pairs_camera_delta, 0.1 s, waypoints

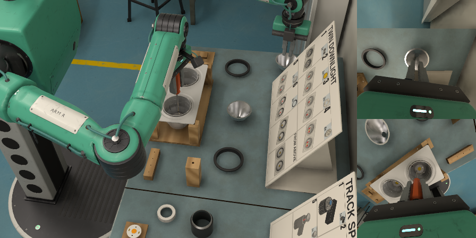R -6 -96 1325, 7 67 74, -56 64 -53, 25. L 362 -223 1503, 6 67 74, 93 23 -28, 9. Base. Camera 1868, -6 -67 -74

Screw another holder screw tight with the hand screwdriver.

R: position x=+0 y=+2 z=+2 rotation rx=+0.1 ry=+0.3 rz=+0.2 grip=-25 | L: position x=+0 y=+0 z=+0 grip=+1 | base forward=+0 left=+0 turn_left=+0.0
